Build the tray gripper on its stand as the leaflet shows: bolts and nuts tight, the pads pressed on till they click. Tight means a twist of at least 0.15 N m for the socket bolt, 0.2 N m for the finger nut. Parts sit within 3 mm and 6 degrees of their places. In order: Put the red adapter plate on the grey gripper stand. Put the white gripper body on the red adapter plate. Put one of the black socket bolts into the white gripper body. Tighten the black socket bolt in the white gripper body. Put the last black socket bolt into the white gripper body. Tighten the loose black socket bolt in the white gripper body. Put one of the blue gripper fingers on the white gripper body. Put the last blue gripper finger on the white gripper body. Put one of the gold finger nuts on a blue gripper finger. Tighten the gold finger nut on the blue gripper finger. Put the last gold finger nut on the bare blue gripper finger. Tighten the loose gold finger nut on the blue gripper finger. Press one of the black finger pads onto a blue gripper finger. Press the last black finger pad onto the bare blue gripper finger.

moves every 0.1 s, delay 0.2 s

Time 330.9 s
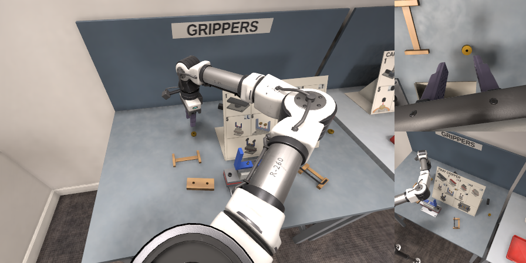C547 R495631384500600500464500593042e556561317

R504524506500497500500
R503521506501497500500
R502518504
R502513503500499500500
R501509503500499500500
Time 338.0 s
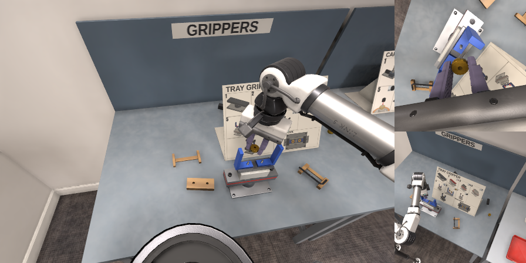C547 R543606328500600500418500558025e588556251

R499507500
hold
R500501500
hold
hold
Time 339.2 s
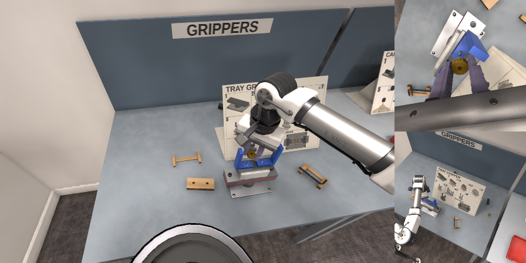C547 R543613328500600500418500558025e589559251

R500509499
R501508499
R501506500
R500504501
hold
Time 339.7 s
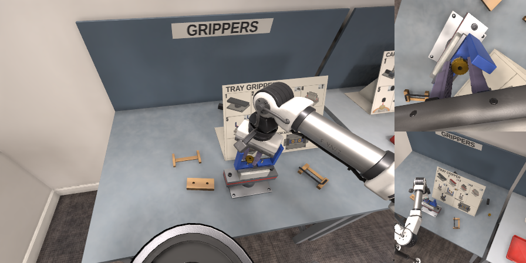C547 R543618328500600500418500558025e589562250

hold
hold
R500500499
R499501499
hold
R499502500
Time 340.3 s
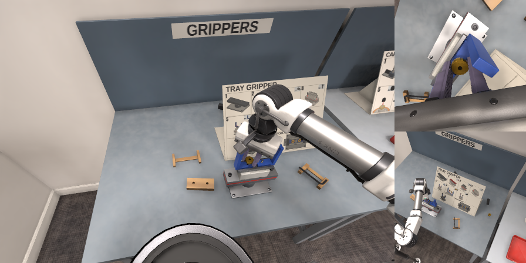C547 R542619328500600500418500558025e589562251

R500502500
R500502500
R500500500
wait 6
R500501500
R500502500
R500503500
R500503500500504500500
R500502500500512500500
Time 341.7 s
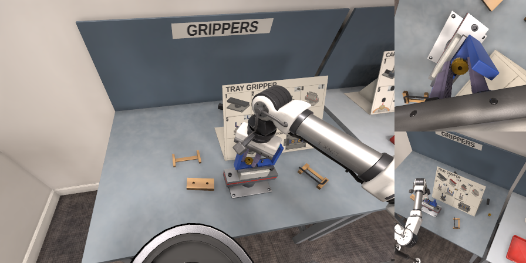C547 R542619328500600500419500558025e589563251

R500502500500517500500
R500502500500519500500
R500503500499520500500
R500502500499520500500
R500502500500520500500
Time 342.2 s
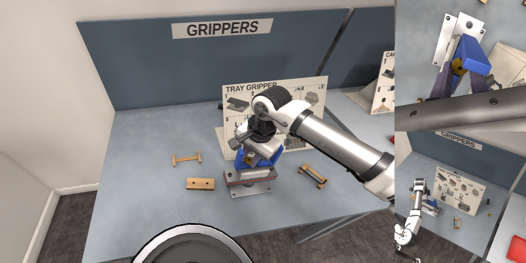C547 R542619328500600500438500578025e589561251

R500502500500520500500
R500502499500520500500
R500502499500520500500
R499502500500520501500
R499500500500520501500
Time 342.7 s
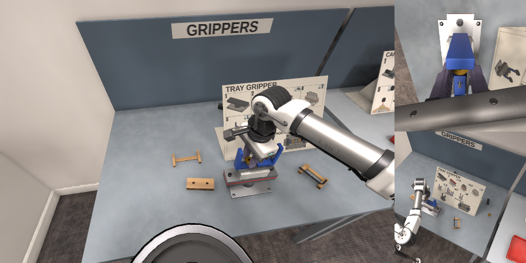C547 R543620328500600500470500595025e589558250

R499501500500520500500
R499502500500520500500
R499502500500520500500
R499502500500520500500
R499501500500519500500
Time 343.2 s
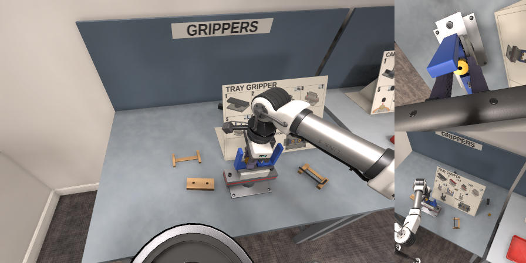C547 R543620328500600500511500599025e588556250

R499501500500519501500
R499501500500520501500
R499502500500520500500
R499502500500519500500
R499502500500519500500
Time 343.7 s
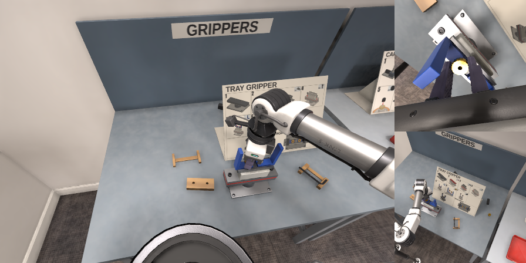C547 R543621328500600500545500589025e588554250

R499502500500516500500
R499502500500509500500
hold
hold
R500500500500500500514
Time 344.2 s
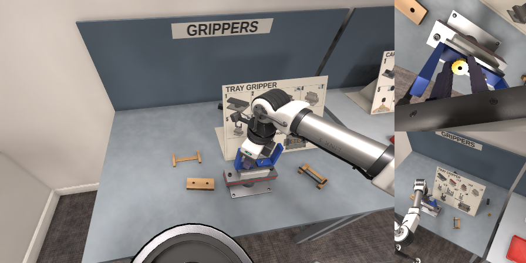C547 R543621328500600500561500579025e587552250

R500500500500500500505
hold
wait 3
R500500500500498500500
R500501501500483500500
R499502501500466500500
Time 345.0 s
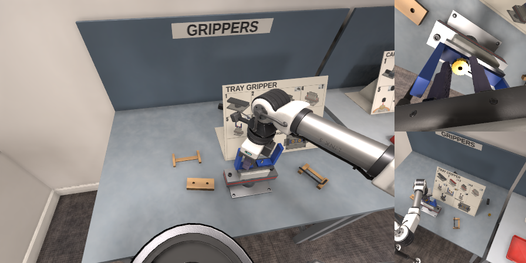C547 R543621328500600500560500580030e587552250

R499502500500457500500
R499501500500456500500
R500500500500456500500
R500500500500455500500
R500500500500455500500
